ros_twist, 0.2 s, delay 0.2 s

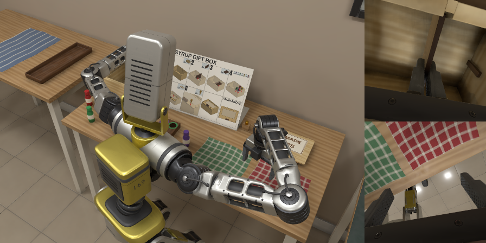R 320 -278 191, 0 0 -100, 0 -100 0, 110. L 410 572 79, 0 0 -100, 29 -96 0, 5. Base. Camera -434 -689 1150, 50 54 -67, 73 -68 0

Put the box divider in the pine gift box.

right_twist: {linear: {x: 0.000, y: 0.000, z: 0.000}, angular: {x: 0.00, y: 0.00, z: 0.00}}
right_gripper: {position: 0.110}
left_twist: {linear: {x: 0.000, y: 0.000, z: 0.005}, angular: {x: 0.00, y: 0.00, z: 0.00}}
left_gripper: {position: 0.030}
cmd_vel: {linear: {x: 0.000, y: 0.000}, angular: {z: 0.00}}
